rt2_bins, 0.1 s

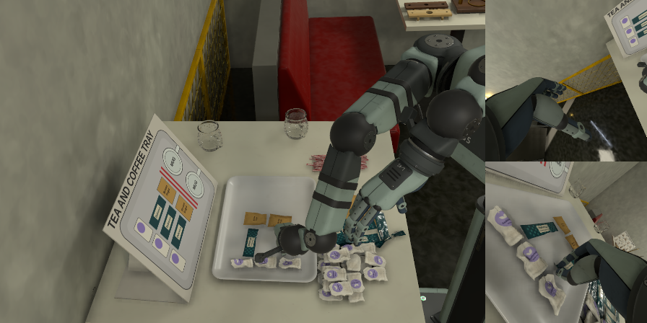R 479 -202 26, -2 -7 -100, -30 -95 7, 0, tips 11 32 103, 14 45 104, 5 38 53, -9 36 47. L 471 118 457, 0 0 -100, -100 0 0, 81, tips 13 10 103, 18 -89 104, 3 -89 105, -11 -90 102. Base. Camera 842 529 1065, -27 -70 -66, -91 42 -7

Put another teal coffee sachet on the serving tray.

0 130 127 128 128 128 135 255 128 128 128 128 128 128 128 128 128 128 128 128 128 128 128 128 128 128 0 128 128 128 128 128 128 128 128 128 128 128 128 128 128 128
